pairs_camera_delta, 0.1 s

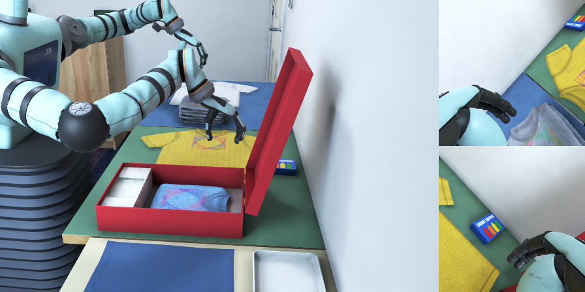R 10 -22 1008, -3 91 41, 100 5 -5, 53, tips 13 7 105, 18 72 106, 4 73 105. L -93 -268 1340, -3 91 42, -100 -6 5, 54, tips 13 -7 105, 18 -73 106, 3 -73 105. Base. Camera 512, 2 -91 -41

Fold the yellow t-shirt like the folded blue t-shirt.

R: position x=+5 y=+9 z=+0 rotation rx=+0.1 ry=+0.0 rz=-0.1 grip=-7 thumb thumb_x=-1 thumb_y=+0 thumb_z=+0 index index_x=+0 index_y=+1 index_z=+0 middle middle_x=+0 middle_y=-1 middle_z=+0 | L: position x=+25 y=+29 z=-22 rotation rx=-0.4 ry=+0.3 rz=-0.4 grip=-6 thumb thumb_x=-1 thumb_y=+0 thumb_z=+0 index index_x=+0 index_y=-1 index_z=+0 middle middle_x=+0 middle_y=+1 middle_z=+0 | base forward=+0 left=+0 turn_left=+0.0
